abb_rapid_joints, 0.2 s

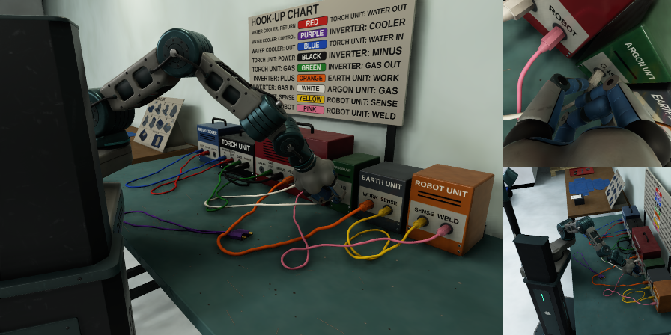R joints 29 94 54 84 -34 12 51, 66 -637 58, 26 -62 -74, -92 -38 0, 5, tips 0 -10 157, -12 0 129, 0 14 157, 24 0 97. Torso joints 598. Base. Camera -663 -191 391, 92 -28 -28, -30 -95 -2
MoveAbsJ [29.1,93.9,54.5,83.9,-34.4,12.0,51.0], vmax, fine, tool0;
g_MoveTo 5.0;
Set_thumb [0.0,-9.5,156.9];
Set_index [-12.1,0.0,128.9];
Set_middle [0.0,14.5,157.4];
Set_ring [23.6,0.0,96.9];
Set_torso [597.5];
Set_base [0.0,0.0,0.0];

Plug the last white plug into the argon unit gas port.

MoveAbsJ [29.1,93.9,54.5,83.9,-34.4,12.0,50.9], vmax, fine, tool0;
g_MoveTo 17.5;
Set_thumb [0.0,-17.6,155.9];
Set_index [-12.8,0.0,128.3];
Set_middle [0.0,19.4,157.4];
Set_ring [24.0,0.0,98.7];
